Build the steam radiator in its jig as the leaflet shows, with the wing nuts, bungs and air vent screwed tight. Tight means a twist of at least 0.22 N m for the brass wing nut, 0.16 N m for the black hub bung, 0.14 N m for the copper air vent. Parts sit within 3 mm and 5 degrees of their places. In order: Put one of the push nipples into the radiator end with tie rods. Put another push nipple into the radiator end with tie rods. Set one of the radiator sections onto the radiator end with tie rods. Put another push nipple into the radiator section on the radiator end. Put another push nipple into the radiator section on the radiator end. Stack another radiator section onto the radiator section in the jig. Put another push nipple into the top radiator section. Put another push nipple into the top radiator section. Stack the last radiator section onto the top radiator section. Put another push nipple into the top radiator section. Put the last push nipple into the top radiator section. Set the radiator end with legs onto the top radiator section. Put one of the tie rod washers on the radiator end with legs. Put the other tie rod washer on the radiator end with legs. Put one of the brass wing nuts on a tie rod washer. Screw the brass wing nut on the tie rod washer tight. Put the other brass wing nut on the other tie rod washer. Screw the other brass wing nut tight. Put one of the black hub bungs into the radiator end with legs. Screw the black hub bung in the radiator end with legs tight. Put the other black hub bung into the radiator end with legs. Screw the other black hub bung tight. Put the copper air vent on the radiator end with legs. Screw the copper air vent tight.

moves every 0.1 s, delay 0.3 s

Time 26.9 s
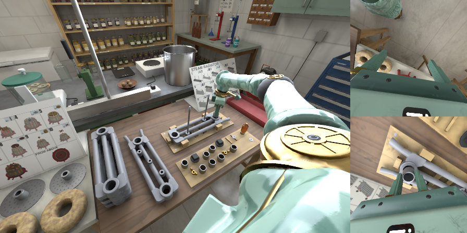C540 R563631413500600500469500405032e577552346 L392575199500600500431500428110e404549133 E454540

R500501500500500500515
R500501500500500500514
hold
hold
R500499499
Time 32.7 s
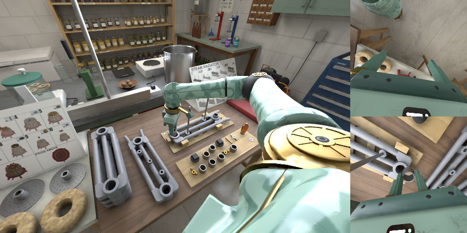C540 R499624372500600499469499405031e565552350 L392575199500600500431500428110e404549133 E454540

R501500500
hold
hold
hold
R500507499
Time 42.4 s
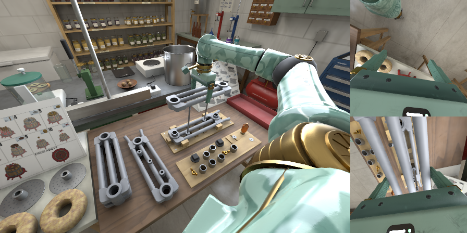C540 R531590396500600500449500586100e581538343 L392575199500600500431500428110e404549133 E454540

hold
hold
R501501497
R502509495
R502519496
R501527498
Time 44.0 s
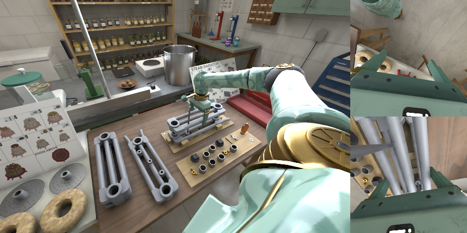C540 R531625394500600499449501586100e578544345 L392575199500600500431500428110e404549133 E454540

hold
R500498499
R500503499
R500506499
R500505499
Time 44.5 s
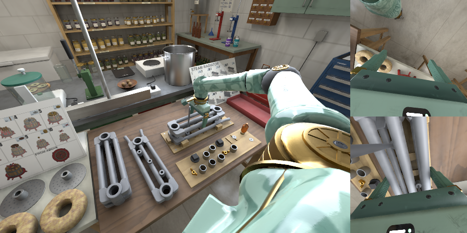C540 R532628394500600500450500586100e577545345 L392575199500600500431500428110e404549133 E454540

R500504498501500499500
R500502498
R500499499
hold
hold
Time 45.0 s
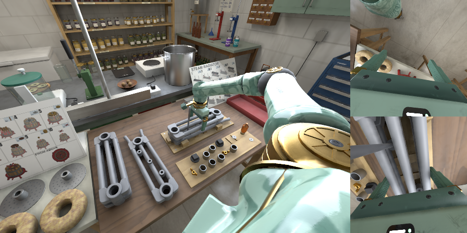C540 R531635394501600501450500586100e575547346 L392575199500600500431500428110e404549133 E454540

R500494500
hold
hold
hold
hold
R500499499500500500514
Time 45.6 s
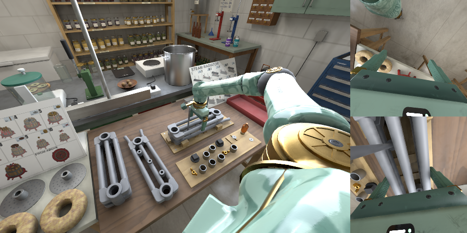C540 R531634395501600500450500586100e575547346 L392575199500600500431500428110e404549133 E454540

hold
hold
R501501499
R501499499
R501490498
R502478498
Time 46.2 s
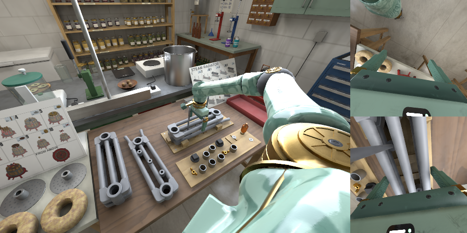C540 R531634395501600501450500586110e575547347 L392575199500600500431500428110e404549134 E454540

R504466496500501500500
R508460493500503500460
R516468486499505500460
R526482478499508500460
R536500470499510500469
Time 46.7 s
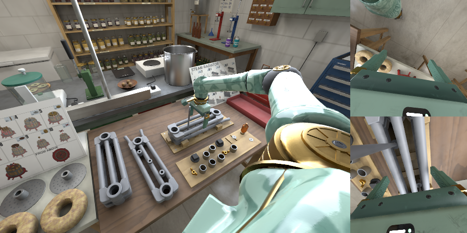C540 R532626394501600501450500587110e579545345 L392575199500600500431500428110e404549133 E454540

R543513464500512500500
R546519461499514500500
R545521461499514500500e535502462
R543521463499513500500e531503461
R540520465500512500500e526502462
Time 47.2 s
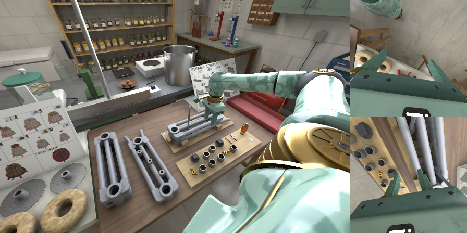C540 R547619381500600501464499593046e597544332 L392575199500600500431500428110e404549133 E454540

R535517470500511500500e520499467
R527514477499508500500e514499475
R517513486499505500500
R509512492
R503507497500501500500
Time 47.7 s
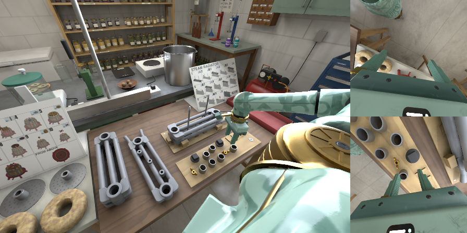C540 R570630362500600501487499599046e612544313 L392575199500600500431500428110e404549134 E454540

hold
hold
hold
hold
hold
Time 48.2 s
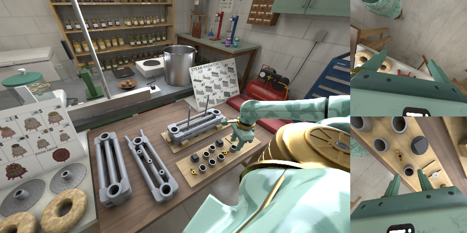C540 R574635358500600500493500600046e614545309 L392575199500600500431500428110e404549134 E454540

R501501501
hold
R500500501
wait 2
R500507500
R500514500
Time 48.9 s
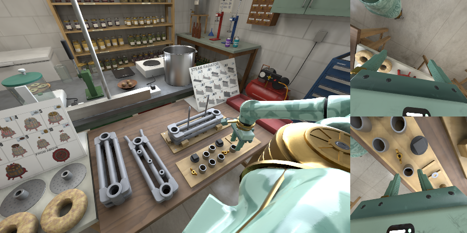C540 R575636359500600500492500600046e614545309 L392575199500600500431500428110e404549134 E454540

R501515500
R501512499
R501506499
R500502500500500500460
R500500500500500500460
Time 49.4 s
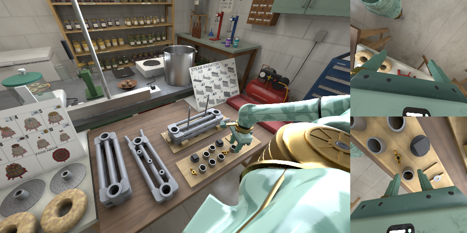C540 R575641359500600500492500600046e613545312 L392575199500600500431500428110e404549133 E454540

R500499500500500500460
R500499500500500500490
R500498499500500500490
R500491499500500500490e503501494
R500482501e505501490
R499471505e505498490
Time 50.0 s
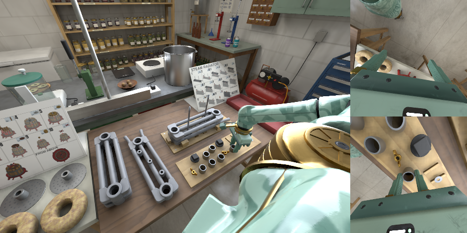C540 R575642359500600500492500600032e612545313 L392575199500600500431500428110e404549134 E454540

R498463510500501500500
R495464522500503500500
R492471534499505500500
R490480546499506500500
R489487552500507500500
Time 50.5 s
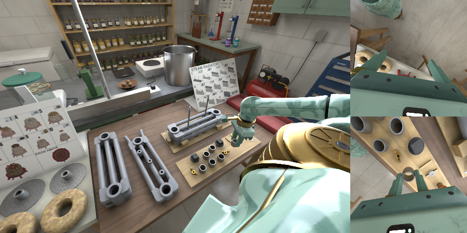C540 R574630361500600501493499600032e614544309 L392575199500600500431500428110e404549134 E454540

R488490554501507499500
R488490554501507499500
R489491553501507500500
R490491550501507500500
R491492541502506499500
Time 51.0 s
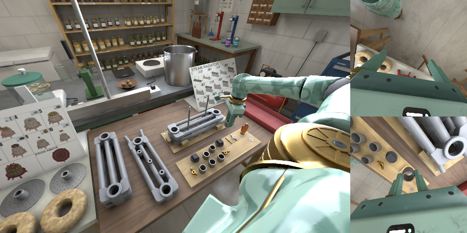C540 R569620385500600499505501600032e604543325 L392575199500600500431500428110e404549133 E454540

R493493534502505499500
R496496525501503500500
R497497517501502500500
R499498509e491497505
hold
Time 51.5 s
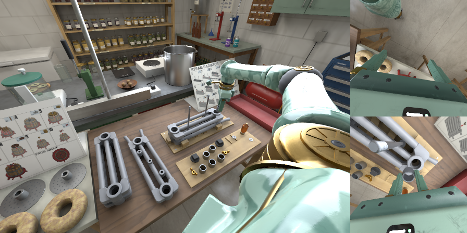C540 R564616409500600499516501599032e585544342 L392575199500600500431500428110e404549133 E454540

hold
hold
hold
hold
R500507500
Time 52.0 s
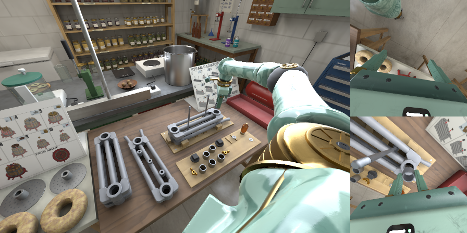C540 R563615413500600500518500598032e580544345 L392575199500600500431500428110e404549133 E454540

R501515500
R501519500
R501519499
R500516499
R500512500
R501507500
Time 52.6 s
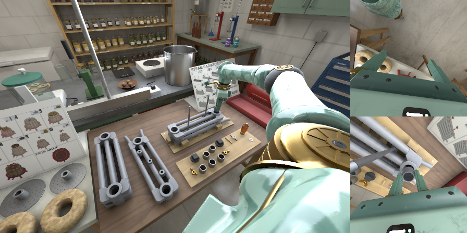C540 R563620413500600500518500598032e579545345 L392575199500600500431500428110e404549133 E454540

R501502500500501500514
hold
hold
hold
R500499499
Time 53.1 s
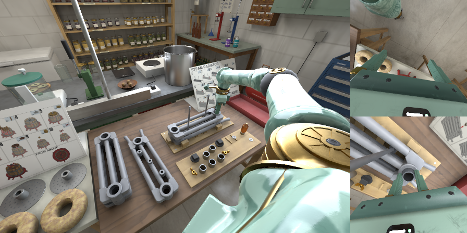C540 R563626413500600500518500598040e577547346 L392575199500600500431500428110e404549134 E454540

R500491499
R500482498500499500500
R498477492500497500500
R495479483500494500500
R492490470500490500500
R489502458499486500500
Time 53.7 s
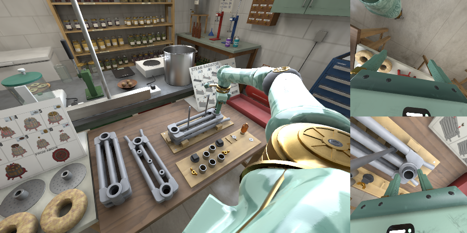C540 R563622413500600500518500598046e579546345 L392575199500600500431500428110e404549133 E454540

R486510449499483500500
R485513444499481500500
R484513442499481500500
R484513442499481500500
R485513444499481501500e516502484
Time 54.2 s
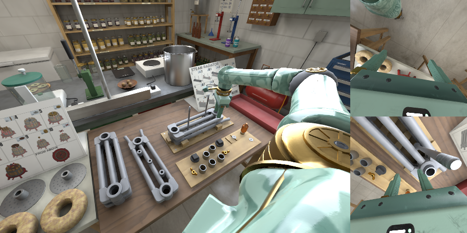C540 R558619395500600501497499600046e594544335 L392575199500600500431500428110e404549133 E454540

R486514448499482501500e513503487
R489517459499486500500
R492521471499491500500
R496521484499495500500
R498517493
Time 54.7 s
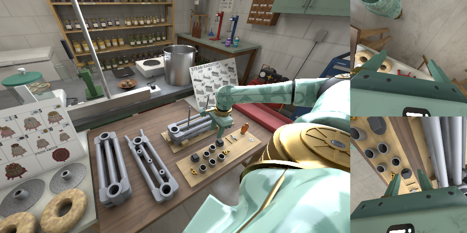C540 R550626366500600501463499593046e604543326 L392575199500600500431500428110e404549134 E454540

R500510498
hold
hold
hold
R499506500
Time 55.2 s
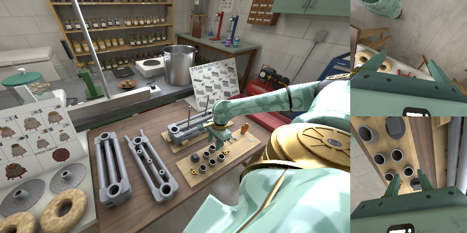C540 R548635358501600500455500589046e602544327 L392575199500600500431500428110e404549133 E454540

R499513500
R500515500
R501513499
R500507499
R501502500500500501460
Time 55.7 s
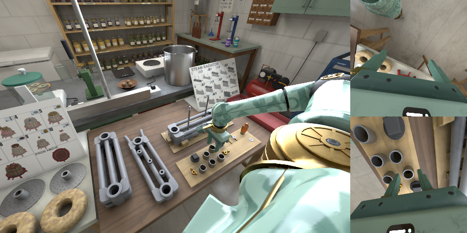C540 R547639358501600500455500589046e601544329 L392575199500600500431500428110e404549133 E454540

R501500500500500501460
R501499500500500500466
hold
R500498499
R500490499
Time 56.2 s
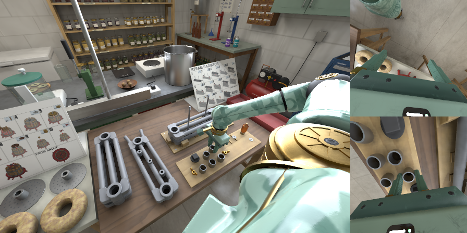C540 R548642358500600500455500589032e600544330 L392575199500600500431500428110e404549134 E454540

R499480500
R494468500500499500500
R487460499500497500500
R473462497500494500500
R460469497499492499500
R449477500499489499500
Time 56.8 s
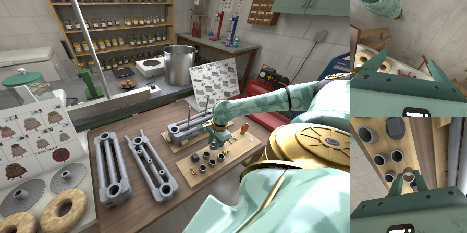C540 R547634358500600500455500589032e602543327 L392575199500600500431500428110e404549133 E454540

R445482505500488500500
R447484515500488501500e457498533
R451484524500488501500e454495529
R458484531501489500500
R466488531501490500500
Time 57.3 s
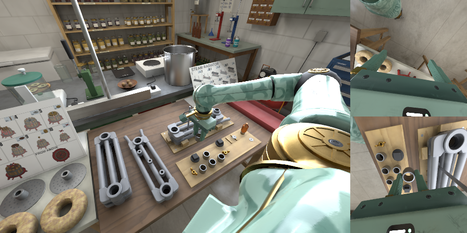C540 R525618358501600500441500580032e591544337 L392575199500600500431500428110e404549133 E454540

R474492528500492501500
R482499521500494501500
R489506513
R495511506
R499508502
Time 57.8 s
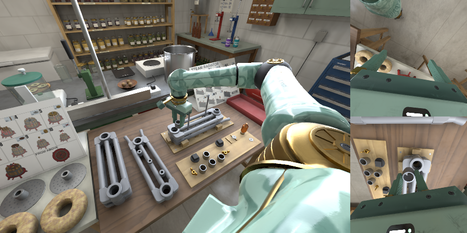C540 R503612373501600499426501568032e570542349 L392575199500600500431500428110e404549133 E454540

hold
hold
R501499500500499500500
hold
hold
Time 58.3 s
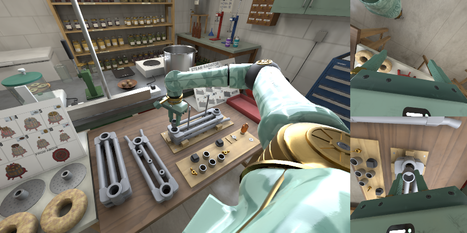C540 R500615376500600500424500565032e566543350 L392575199500600500431500428110e404549133 E454540

hold
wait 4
R500507500
R500515500
R500519501
R499519501
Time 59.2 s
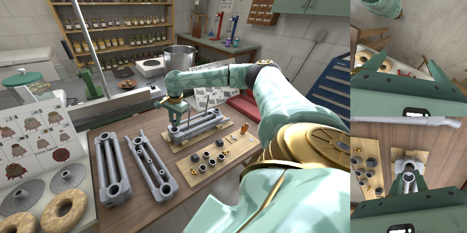C540 R500615377500600500424500565032e566543351 L392575199500600500431500428110e404549133 E454540

R500516500
R500513499
hold
R500502500501500500514
hold
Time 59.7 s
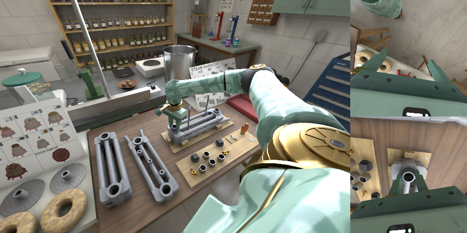C540 R500625377500600499424501565032e564547351 L392575199500600500431500428110e404549133 E454540

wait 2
R500498500
R500491499
R497483497500498500540
R488485490500494500540
R478492482499489500540
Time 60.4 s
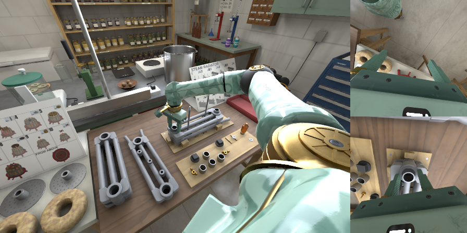C540 R500626377500600500424500565046e563547351 L392575199500600500431500428110e404549133 E454540

R466497474500482500524
R457501468500477500500
R452503463500475500500e458501505
R451503462500475500500
R450502462500474501500
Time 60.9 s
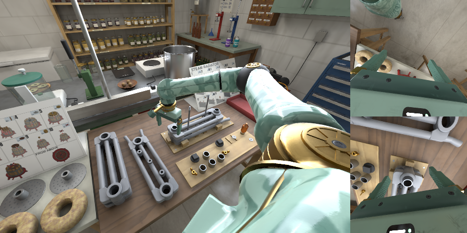C540 R491621370500600500414500551110e558546352 L392575199500600500431500428110e404549133 E454540

R451503462500474501500
R451503462500474500500
R450503462500474500500
R452502463500475501500
R457502466500477501500
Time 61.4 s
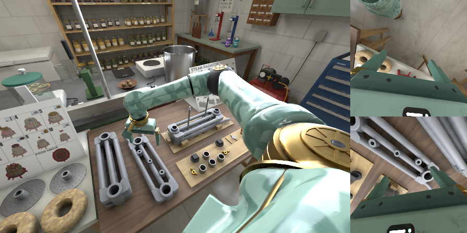C540 R464623350500600500400500506110e534548353 L392575199500600500431500428110e404549134 E454540

R464502472500481501500
R470502478500485501500
R481506486500490501500
R490509492500495500500
R497506497500498500500
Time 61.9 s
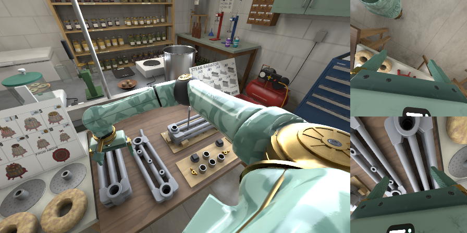C540 R440624331500600500407500462110e509552345 L392575199500600500431500428110e404549134 E454540

hold
hold
hold
hold
R496502507
